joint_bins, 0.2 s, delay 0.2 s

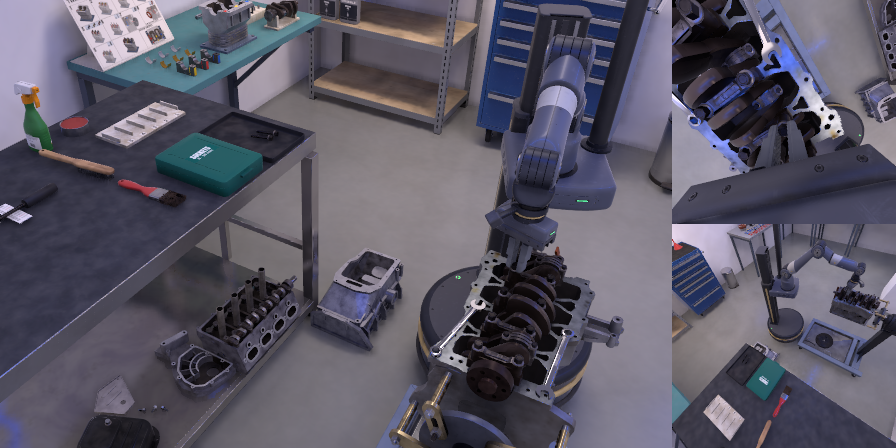R joints 14 54 44 0 81 -156, 650 -147 1016, 0 0 -100, -61 -79 0, 13. Torso joints 530. Base. Camera 1714 -376 1864, -80 -10 -60, -14 99 2

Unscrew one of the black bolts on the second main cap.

128 128 128 128 128 128 0 128 128 128 128
